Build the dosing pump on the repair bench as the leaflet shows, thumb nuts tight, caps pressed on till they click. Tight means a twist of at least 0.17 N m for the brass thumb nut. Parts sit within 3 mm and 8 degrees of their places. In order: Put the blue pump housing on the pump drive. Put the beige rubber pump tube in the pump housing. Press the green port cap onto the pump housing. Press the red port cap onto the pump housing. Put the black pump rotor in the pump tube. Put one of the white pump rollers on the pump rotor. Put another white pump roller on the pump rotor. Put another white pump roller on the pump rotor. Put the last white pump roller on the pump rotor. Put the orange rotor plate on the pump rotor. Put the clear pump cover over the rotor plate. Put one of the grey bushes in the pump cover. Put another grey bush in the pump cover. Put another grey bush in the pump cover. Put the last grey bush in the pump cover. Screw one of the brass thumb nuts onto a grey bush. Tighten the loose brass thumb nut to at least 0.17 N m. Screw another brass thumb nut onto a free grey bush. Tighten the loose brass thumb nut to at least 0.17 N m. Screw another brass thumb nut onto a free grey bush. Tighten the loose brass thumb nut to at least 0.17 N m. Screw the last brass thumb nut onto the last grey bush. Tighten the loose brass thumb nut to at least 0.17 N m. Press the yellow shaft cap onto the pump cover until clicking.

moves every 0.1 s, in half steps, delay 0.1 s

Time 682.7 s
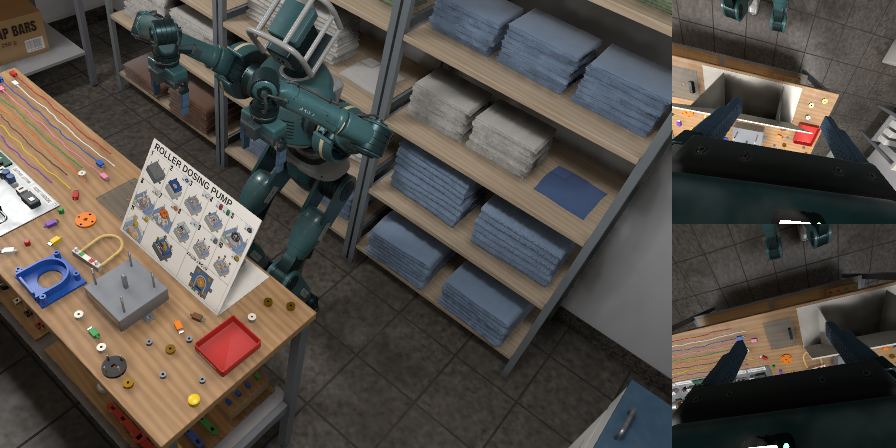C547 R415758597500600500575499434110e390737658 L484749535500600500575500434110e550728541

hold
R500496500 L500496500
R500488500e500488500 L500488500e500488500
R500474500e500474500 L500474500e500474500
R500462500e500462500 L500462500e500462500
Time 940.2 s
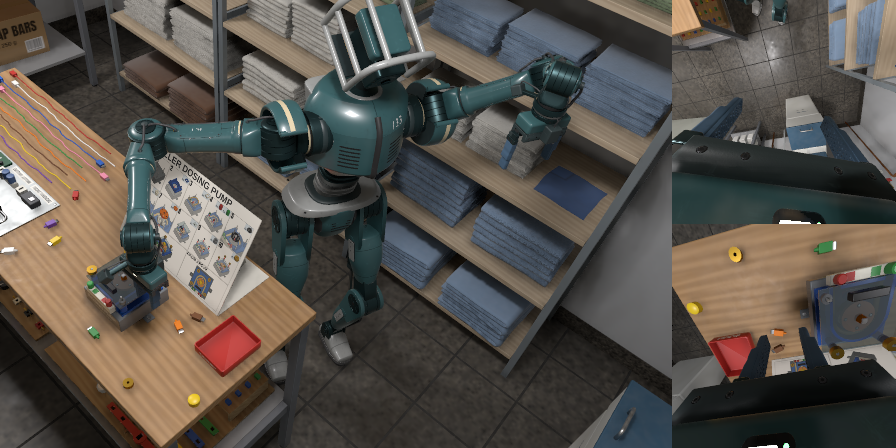C547 R424800460500600498423501564041e415740534 L633708506500600500591500540110e656687568

R494500471500482500500
R487506442500462500500
R484526421502440500500
R483548417502422500500
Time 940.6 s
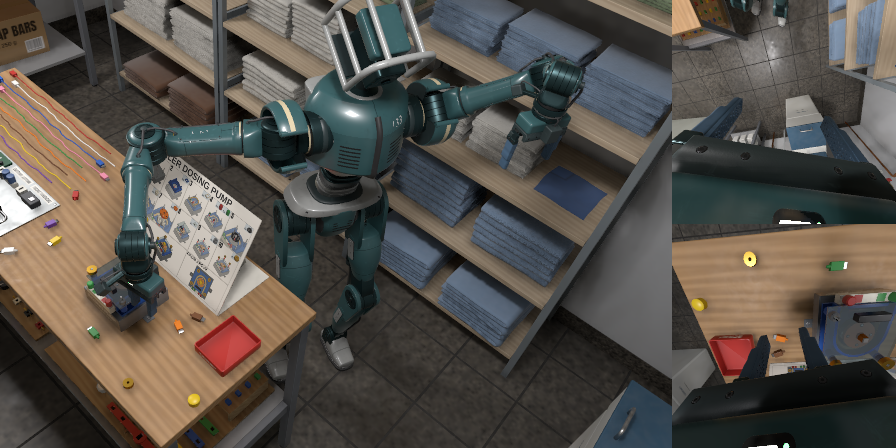C547 R422802450501600499410501544041e416738524 L633708506500600500591500540110e656687568

R483558417500410502500
R484560423500408502500
R484564425500410502500
R486570425500414500500
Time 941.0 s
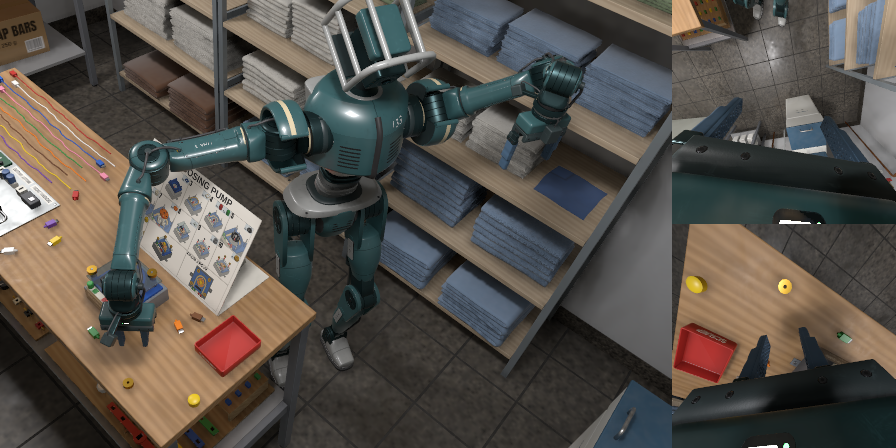C547 R418815434500600500402501481041e424736504 L633708506500600500591500540110e656687568

R488570436500430500500
R490564452498448502500e556520429
R493540475498472502500
R497514492
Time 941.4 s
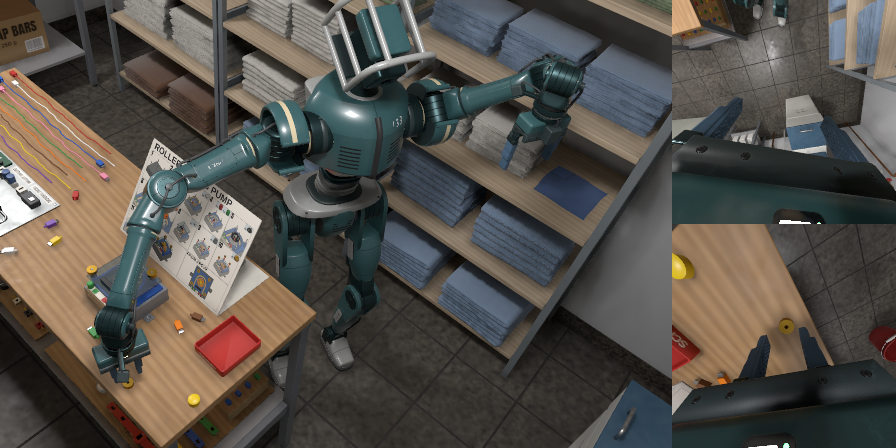C547 R416827423500600500417500445041e435739488 L633708506500600500591500540110e656687568

hold
hold
R498520500
R498538500
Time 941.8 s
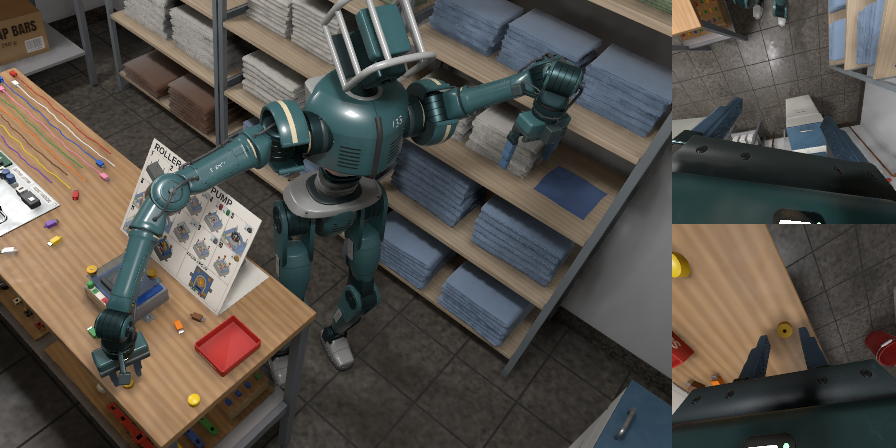C547 R416828423500600500417500445041e435740488 L633708506500600500591500540110e656687568

R500544502
R500534502
R500520500
hold
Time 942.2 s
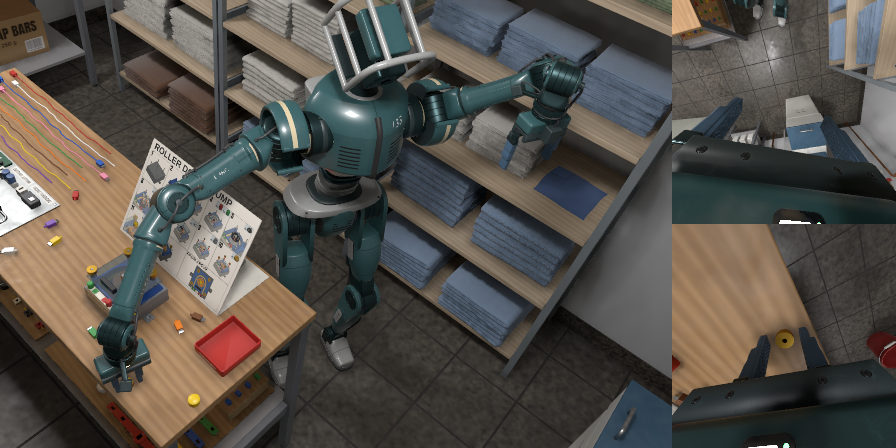C547 R416835423500600500417500445041e438744485 L633708506500600500591500540110e656687568

hold
R500500500500500500472
hold
hold
hold
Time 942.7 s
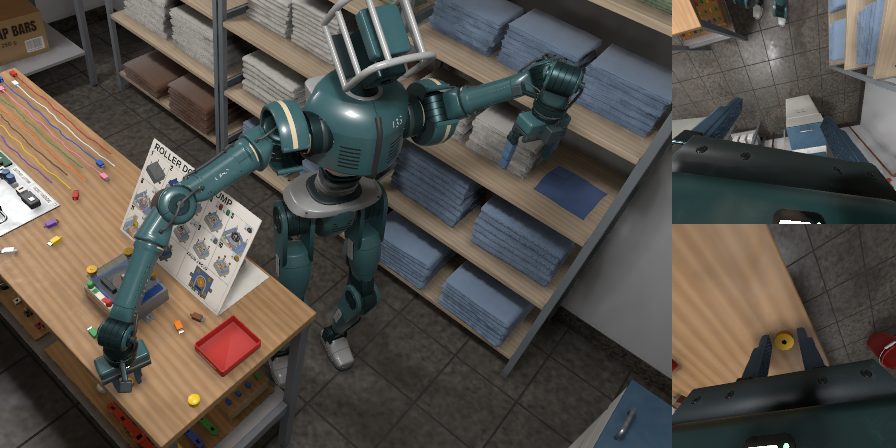C547 R416835423500600500417500445027e438745485 L633708506500600500591500540110e656687568

hold
hold
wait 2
R499468506500484500500
R496434516500464500500
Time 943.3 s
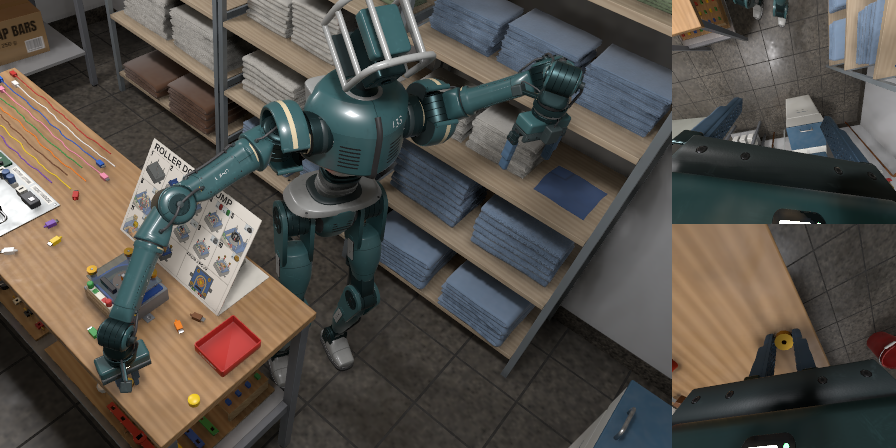C547 R416835423500600500417500444024e437743486 L633708506500600500591500540110e656687568

R488420533500444500500
R486426549500428500500
R484436558502418500500
R484444560502414500500
